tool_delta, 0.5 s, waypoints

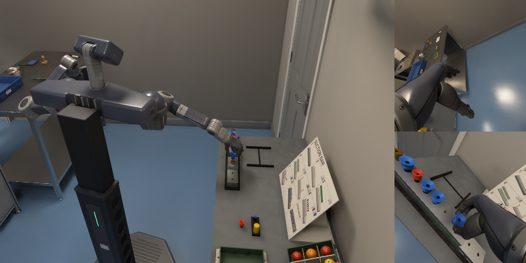R 174 1079 1359, -1 100 2, 97 0 22, 23, tips 15 27 124, 24 65 125, 6 65 125, -10 43 56, -22 42 51. L -701 839 1705, 0 100 0, 25 0 -97, 96, tips 15 12 123, 21 -106 124, 4 -106 125, -13 -107 122, -28 -104 102. Base. Camera 2023, -1 56 83, 100 2 0

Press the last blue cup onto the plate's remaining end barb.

R500499512500500500483t504541481i497479492m499478491r499500500l501500500 L499500500 B500500500
